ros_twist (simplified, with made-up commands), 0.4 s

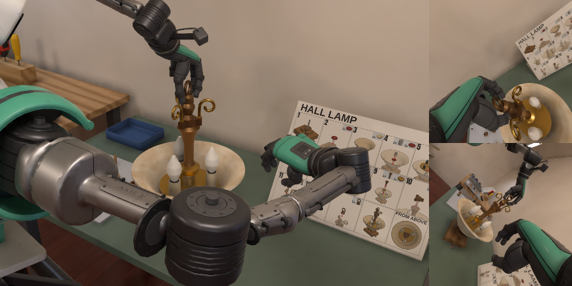R 491 -340 992, 34 47 -81, 0 87 50, 28, tips 15 25 124, 24 68 125, 6 69 125, -10 40 66, -21 39 60. L 493 -67 1084, 0 -1 -100, -96 -26 1, 33, tips 15 -23 124, 24 -70 125, 6 -71 126, -10 -40 66, -22 -40 59. Base. Camera -201 -813 1504, 64 61 -47, 69 -72 1

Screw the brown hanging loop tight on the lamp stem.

right_twist: {linear: {x: 0.000, y: 0.000, z: 0.000}, angular: {x: 0.00, y: 0.00, z: 0.00}}
right_gripper: {position: 0.028}
right_thumb: {thumb_x: 0.000, thumb_y: 0.000, thumb_z: 0.000}
right_index: {index_x: 0.000, index_y: 0.000, index_z: 0.000}
right_middle: {middle_x: 0.000, middle_y: 0.000, middle_z: 0.000}
right_ring: {ring_x: 0.000, ring_y: 0.000, ring_z: 0.000}
right_little: {little_x: 0.000, little_y: 0.000, little_z: 0.000}
left_twist: {linear: {x: -0.003, y: -0.001, z: 0.001}, angular: {x: 0.00, y: -0.02, z: 0.70}}
left_gripper: {position: 0.033}
left_thumb: {thumb_x: 0.000, thumb_y: 0.000, thumb_z: 0.000}
left_index: {index_x: 0.000, index_y: 0.000, index_z: 0.000}
left_middle: {middle_x: 0.000, middle_y: 0.000, middle_z: 0.000}
left_ring: {ring_x: 0.000, ring_y: 0.000, ring_z: 0.000}
left_little: {little_x: 0.000, little_y: 0.000, little_z: 0.000}
cmd_vel: {linear: {x: 0.000, y: 0.000}, angular: {z: 0.000}}
